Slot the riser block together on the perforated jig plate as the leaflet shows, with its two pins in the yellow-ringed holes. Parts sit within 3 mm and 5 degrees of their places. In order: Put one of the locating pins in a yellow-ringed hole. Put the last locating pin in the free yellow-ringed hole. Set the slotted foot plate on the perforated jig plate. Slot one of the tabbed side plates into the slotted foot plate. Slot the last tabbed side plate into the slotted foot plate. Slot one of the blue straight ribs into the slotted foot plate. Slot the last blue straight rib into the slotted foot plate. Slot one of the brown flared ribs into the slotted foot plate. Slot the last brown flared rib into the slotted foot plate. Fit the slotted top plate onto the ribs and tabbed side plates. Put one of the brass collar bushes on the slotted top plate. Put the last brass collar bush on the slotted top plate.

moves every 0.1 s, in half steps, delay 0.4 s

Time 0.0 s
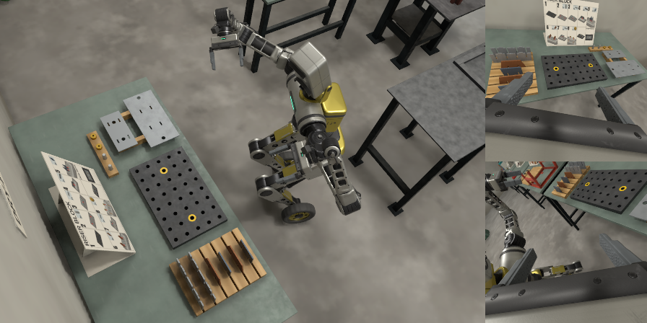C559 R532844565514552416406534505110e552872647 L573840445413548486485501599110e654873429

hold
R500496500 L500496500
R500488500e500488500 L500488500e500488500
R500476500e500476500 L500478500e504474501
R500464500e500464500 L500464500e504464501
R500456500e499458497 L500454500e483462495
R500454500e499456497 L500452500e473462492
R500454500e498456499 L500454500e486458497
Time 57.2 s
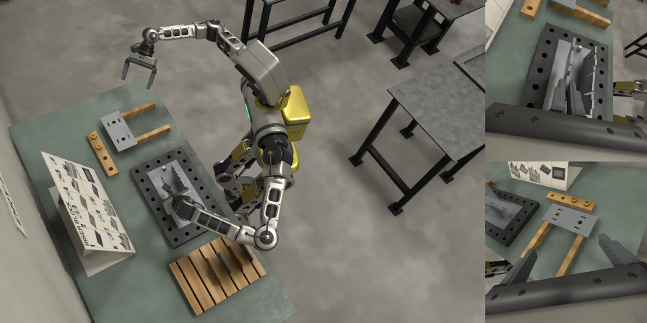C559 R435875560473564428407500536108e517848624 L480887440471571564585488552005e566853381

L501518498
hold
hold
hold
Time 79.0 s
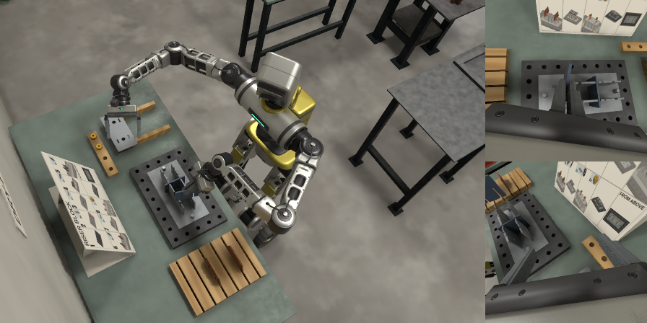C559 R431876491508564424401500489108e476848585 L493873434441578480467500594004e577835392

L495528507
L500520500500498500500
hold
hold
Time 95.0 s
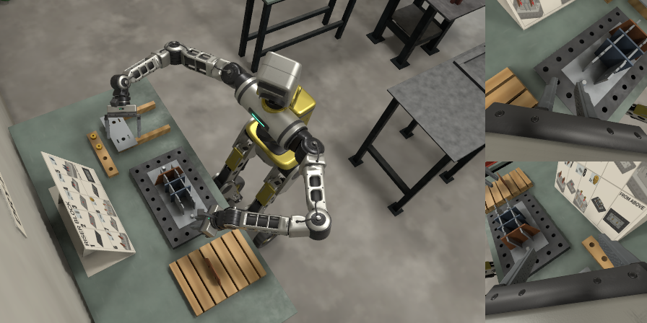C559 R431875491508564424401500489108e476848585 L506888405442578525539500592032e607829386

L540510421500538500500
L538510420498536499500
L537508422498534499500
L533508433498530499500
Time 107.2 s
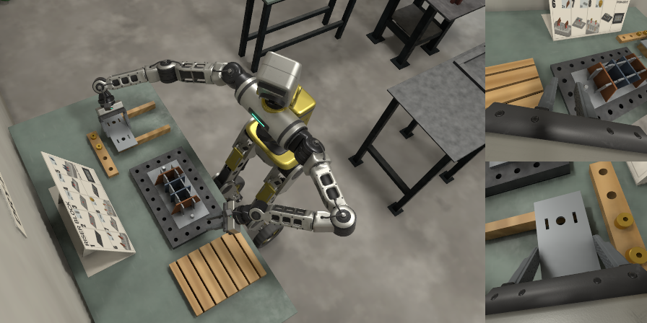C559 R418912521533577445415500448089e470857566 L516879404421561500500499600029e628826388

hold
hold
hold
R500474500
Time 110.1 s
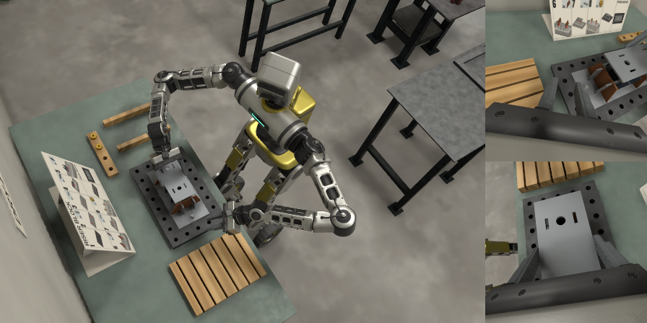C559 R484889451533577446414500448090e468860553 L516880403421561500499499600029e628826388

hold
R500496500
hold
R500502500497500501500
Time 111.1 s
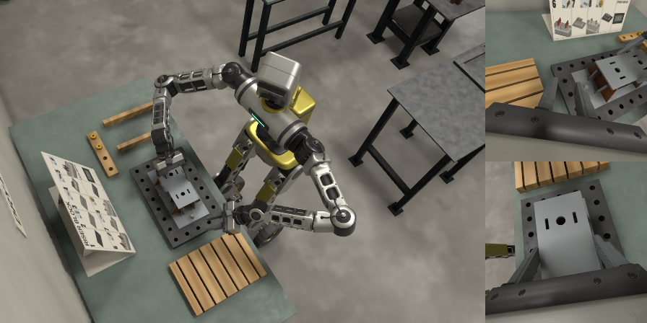C559 R487894449533577445414500448090e469863550 L516879403421561500500499600029e628826388

R503500503
R505500504
hold
R502500501
hold
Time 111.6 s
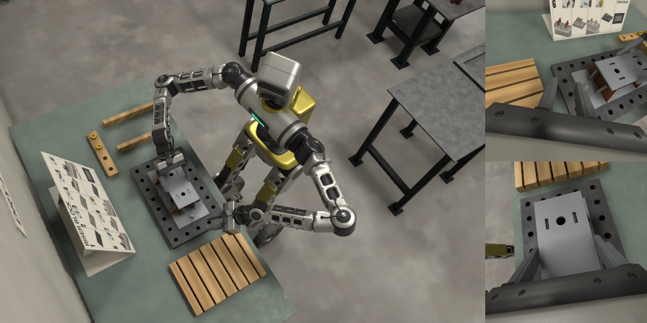C559 R487894449533577445414499448090e469863551 L516879403421561500500499600029e628826388

R498502499
R496500499
R496500499
hold
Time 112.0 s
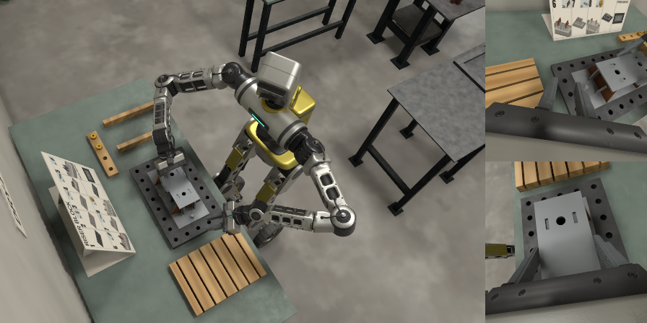C559 R487895450532577445414499448090e469863551 L516880403421561500500499600029e628826388

hold
R499496502500500500500
hold
hold
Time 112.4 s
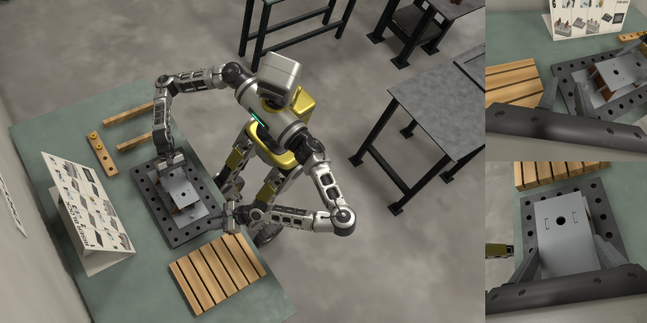C559 R487896449533577445414499448090e470863551 L516879403421561500500499600029e628826388

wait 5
R500500500500500500520
hold
hold
hold
R499496502
R497478507
R490458513500502500495
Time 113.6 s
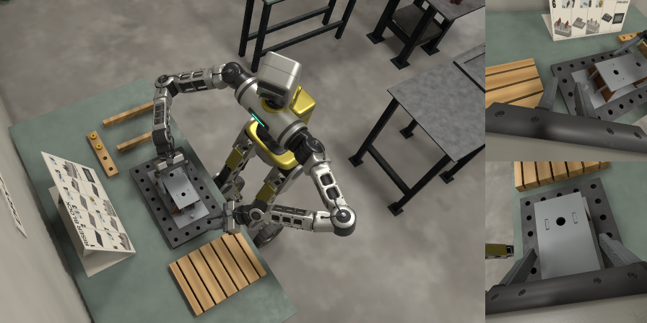C559 R487895449533577445414499448110e470863551 L516879403421561500500499600029e628826388

R479452522498504499500
R466456527498508499487
R449472538496516499500
R434488543495522496483
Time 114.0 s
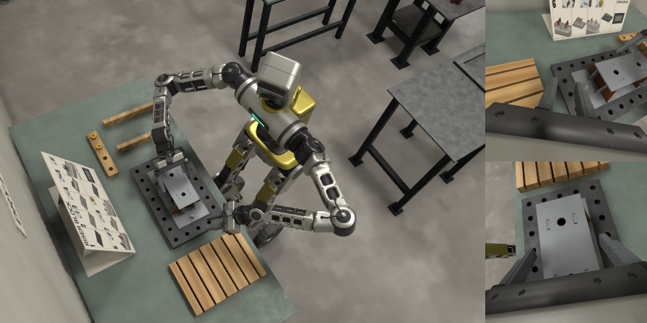C559 R486892450533577445414499448106e469862552 L516879403421561500500499600029e628826388

R418498549495528496500
R408500554494532498486
R406502558493532497500
R406506558492532499490
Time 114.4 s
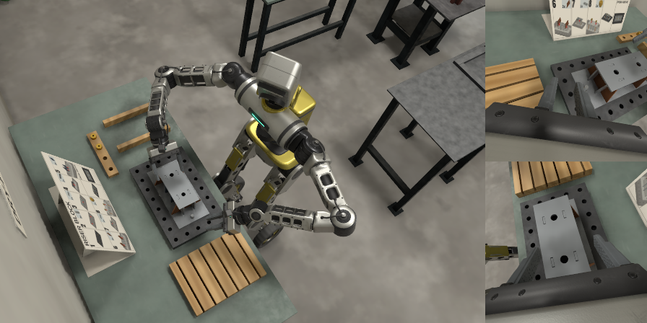C559 R477884457528575440410499457078e468858559 L516879403421561500500499600029e628826388

R407510556494532500500
R407514556494532500496
R406520558492532499500
R406524558494532500500
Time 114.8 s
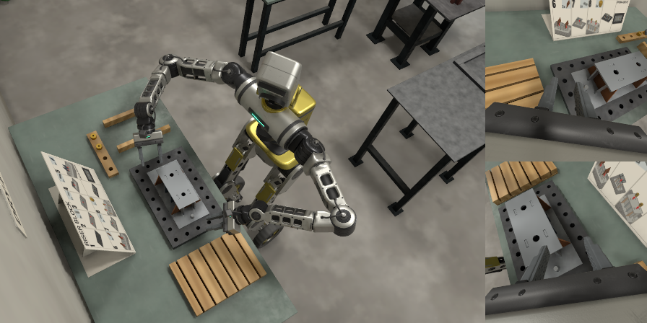C559 R458884469515571431402500479051e472855573 L516879403421561500500499600029e628826388

R409528557494532500500
R412532555493534502500
R411534557493534502500
R411532557493532502500
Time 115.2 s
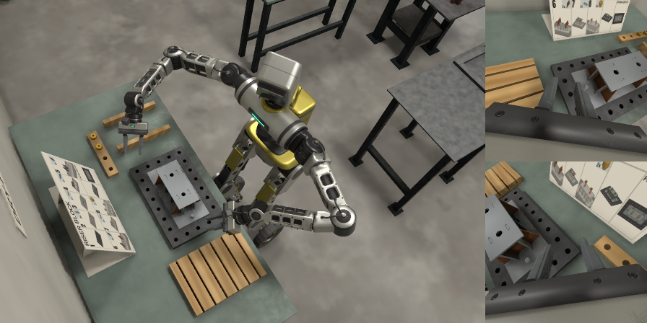C559 R437888482498568426400500503047e476853583 L516879403421561500500499600029e628826388

R412532555495532502500
R417530551495530502500
R436524542495522502500
R456516530497516503500
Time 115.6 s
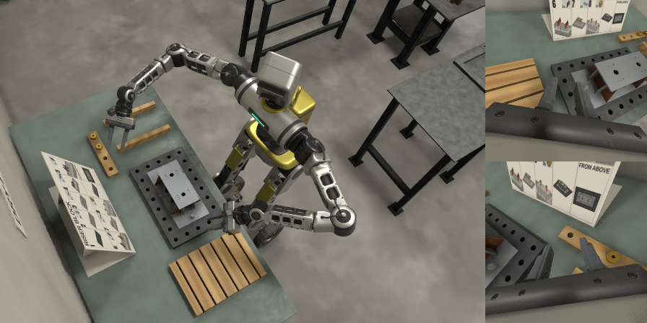C559 R418895494479564426404500527047e478853587 L516879403421561500500499600029e628826388

R479508515
hold
hold
hold
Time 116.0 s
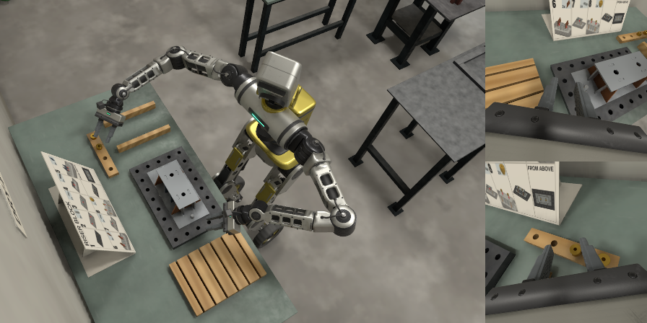C559 R402901504465560428411501545047e479856586 L516879403421561500500499600029e628826388

R499502497500500500497
R497516492
R492532486500500500505
R491538484
R493536484500502500500
R495532490
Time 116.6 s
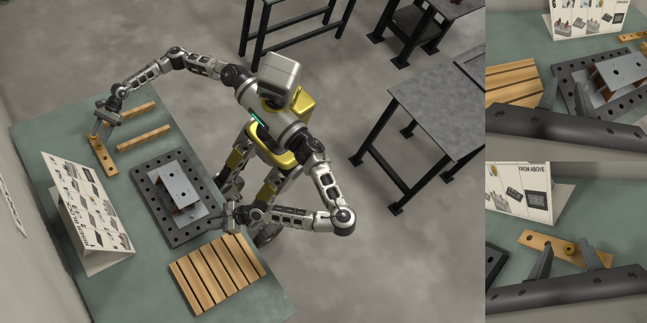C559 R400901505463560429412500547047e478856586 L516879403421561500500499600029e628826388

R497526492
R498516495
hold
hold
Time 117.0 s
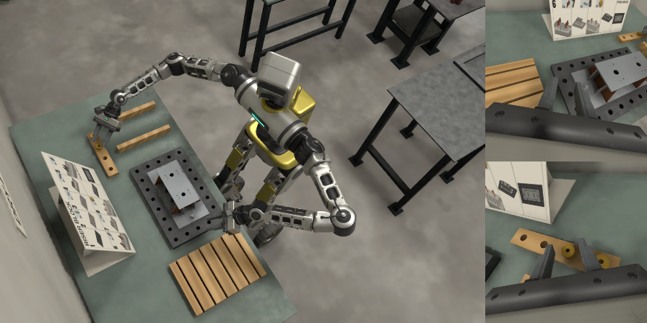C559 R399909502462560429412500547042e478861581 L516879403421561500500499600029e628826388

R499500502500500500460
R498500499500500500460
R500500500500500500475
hold
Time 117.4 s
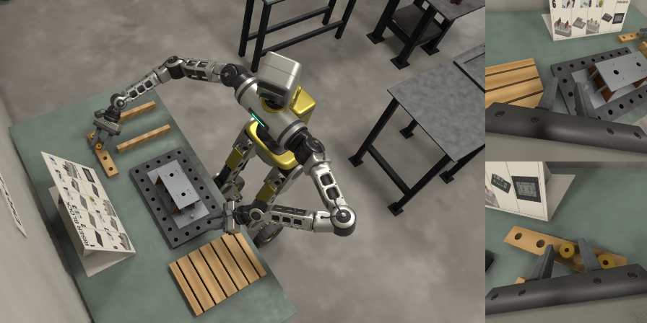C559 R398912500462560429412500547042e477863579 L516879403421561500500499600029e628826388

hold
hold
R500474500
R501450498
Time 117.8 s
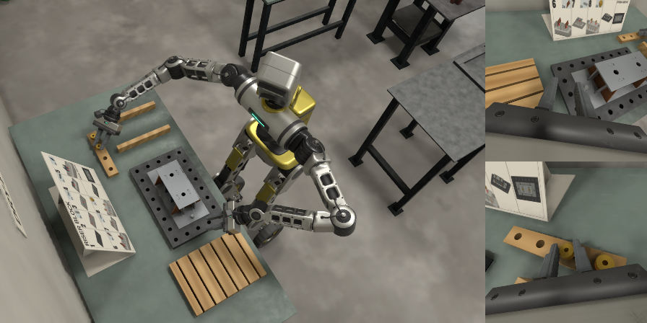C559 R398912501462560429412500547025e477863579 L516879403421561500500499600029e628826388

R509434493500496500500
R521436485500492500500
R541446473500486500500
R559460459500480500500e499478513
R574468448500474500500
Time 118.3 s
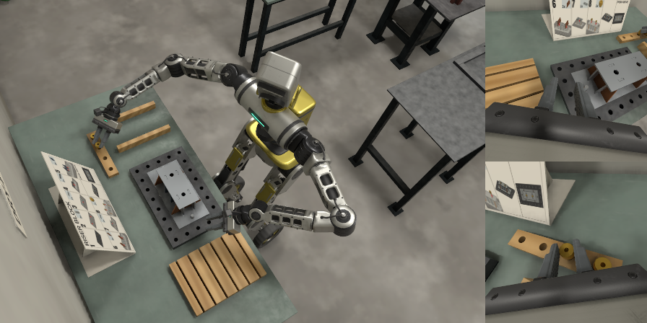C559 R398907500462560429412500547025e477860580 L516879403421561500500499600029e628826388

R585470441498472499500
R591470439498470499500
R591468439500470500500
R591470437500470500500
